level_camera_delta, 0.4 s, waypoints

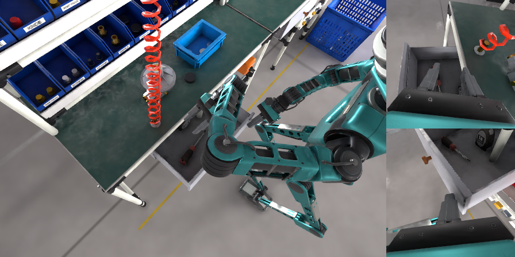R 295 872 407, -68 64 -36, -46 0 89, 0. L 24 723 334, -66 65 -38, -53 -4 85, 50. Camera 944, 3 91 40, 100 -4 0

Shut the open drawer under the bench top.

R439502551492511519500 L472419576501528502518
